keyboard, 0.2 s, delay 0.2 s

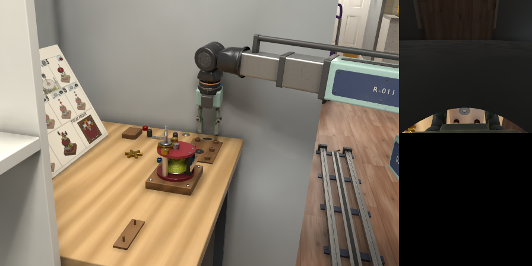R 47 429 1140, 3 99 15, 98 0 -19, 36. Base. Camera 466, 2 36 93, 100 -4 0

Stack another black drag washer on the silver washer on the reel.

> a1 f5 s2 e2
